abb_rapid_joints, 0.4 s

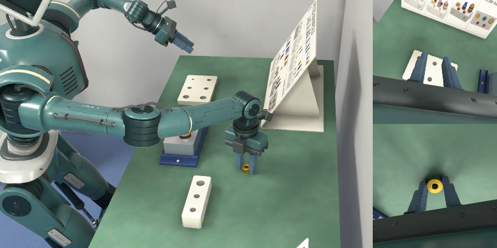R joints 87 23 -102 56 -85 77 -18, 600 -186 873, 0 0 -100, 78 -62 0, 28. L joints 74 79 -73 136 -132 64 59, 469 274 1032, 76 -8 -64, -11 -99 0, 28. Torso joints 388. Base. Camera 460 -1263 1799, -1 82 -58, 100 -4 -8
T_ROB_R: MoveAbsJ [87.1,22.6,-102.1,56.4,-85.1,77.5,-18.0], vmax, fine, tool0;
T_ROB_R: g_MoveTo 28.5;
T_ROB_L: MoveAbsJ [74.4,78.7,-72.6,135.5,-131.8,63.5,59.0], vmax, fine, tool0;
T_ROB_L: g_MoveTo 28.0;
Set_torso [388.0];
Set_base [0.0,0.0,0.0];

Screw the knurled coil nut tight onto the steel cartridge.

T_ROB_R: MoveAbsJ [87.8,23.0,-101.9,57.1,-85.0,78.1,-17.7], vmax, fine, tool0;
T_ROB_R: g_MoveTo 15.5;
T_ROB_L: g_MoveTo 27.5;
